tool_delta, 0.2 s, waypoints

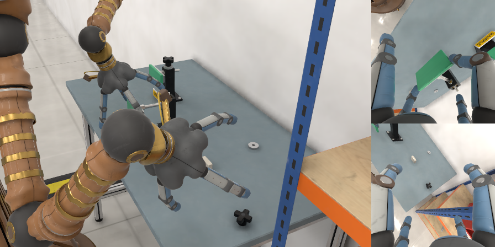R 47 521 706, 45 64 63, 72 15 -67, 195, tips 0 -110 179, 109 0 179, 0 109 179, -109 0 179. L -167 688 1259, 38 90 20, -45 0 89, 113, tips 0 66 179, 128 0 172, 0 -67 179, -116 0 177. Base. Camera 826, 1 52 86, 100 -2 0

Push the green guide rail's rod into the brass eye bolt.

R500500500500500500500 L495500501500500500485t500473494i502500499m499539489r500500500 B500500500
